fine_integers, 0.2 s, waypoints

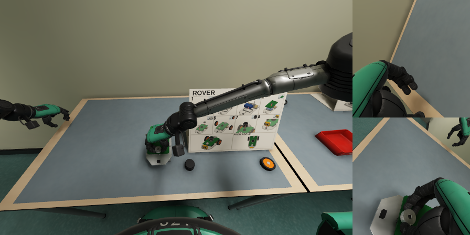R 352 62 899, 0 0 -100, 13 99 0, 19, tips 16 32 124, 24 65 125, 7 66 125, -9 41 57, -21 41 52. L 540 594 870, 13 26 -96, -90 44 0, 37, tips 15 -21 124, 23 -72 125, 7 -72 125, -10 -40 66, -22 -39 59. Base. Head -2 42. Camera 118 -1 1340, 68 -2 -73, -3 -100 0
35233,6237,89869,-2014,-31340,25,1856,1590,3166,12382,2416,6485,12529,668,6558,12508,-947,4087,5700,-2143,4062,5203,53990,59375,86974,-15243,24409,2242,3667,1514,-2079,12435,2342,-7247,12523,666,-7245,12519,-1009,-4016,6599,-2175,-3939,5949,0,0,0,-302,7417

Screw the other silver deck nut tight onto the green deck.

35244,6053,89835,-5548,-30907,26,363,1503,4066,12083,2276,5758,12329,635,5894,12283,-1049,4178,5625,-2111,4066,5202,54045,59278,86999,-15239,24407,2262,3681,1486,-2005,12351,2342,-7259,12555,643,-7266,12486,-1021,-4013,6590,-2151,-3942,5953,-1,3,2,-302,7417
